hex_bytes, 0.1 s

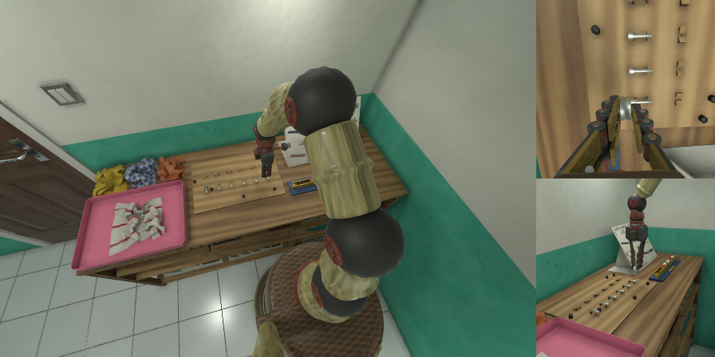R -10 811 531, -1 100 0, -25 0 97, 16. Base. Camera 931, 0 85 52, 100 0 0

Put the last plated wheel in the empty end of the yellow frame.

6F67A37F3800800800F0D800800800
